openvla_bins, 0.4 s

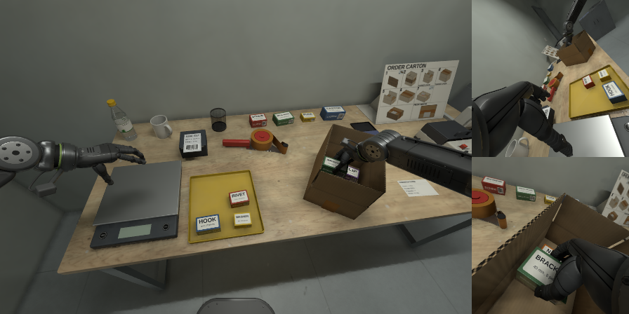R 371 32 693, -33 68 65, 42 -52 75, 49, tips 12 8 104, 17 70 105, 4 70 105, -10 69 102, -23 67 91. L -301 39 510, 21 52 82, -79 59 -17, 81, tips 12 10 103, 18 -89 104, 3 -90 105, -10 -90 102, -23 -88 86. Base. Head 0 49. Camera 1541, 0 -66 -75

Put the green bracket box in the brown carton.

126 152 156 128 128 128 110 128 128 128 128 128 128 128 128 128 128 128 128 127 128 129 128 128 128 128 128 128 255 128 128 128 128 128 128 128 128 128 128 128 128 128 128 128 128 128 128 128 128
